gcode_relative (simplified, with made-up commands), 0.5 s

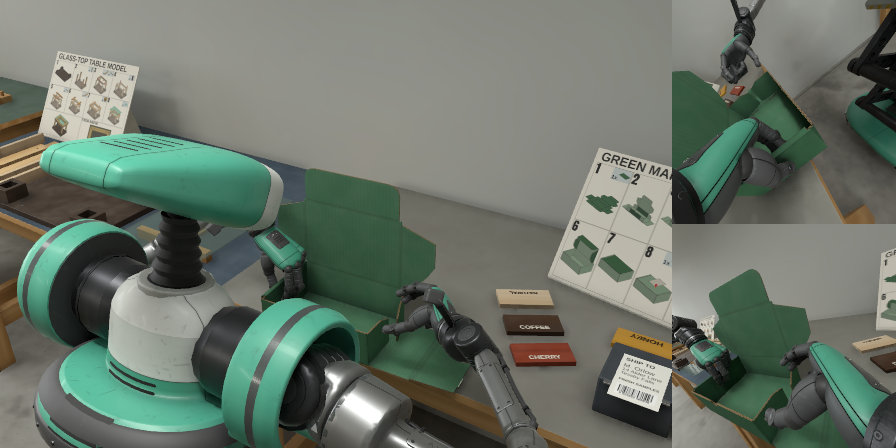R 452 -141 910, -2 86 -51, 96 15 23, 67, tips 15 6 124, 24 88 125, 6 88 125, -9 40 65, -21 39 59. L 454 126 848, -1 0 -100, 2 100 0, 3, tips 17 -38 125, 22 -57 125, 6 -56 124, -11 -44 55, -22 -41 51. Base. Camera -417 -610 1629, 72 50 -48, 56 -83 -2

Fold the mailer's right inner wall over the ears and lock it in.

T1 G91 G1 X-3.9 Y-86.1 Z-12.0 A-33.9 B-20.5 C18.0 S59.7
T1 M100 (thumb) 0.0 3.2 0.6
T1 M100 (index) -0.2 -2.9 -0.8
T1 M100 (middle) 0.0 -4.2 0.0
T2 G91 G1 X-3.9 Y-0.5 Z-0.8 A0.0 B0.0 C0.0 S0.0
T2 M100 (middle) -0.3 1.0 -0.3
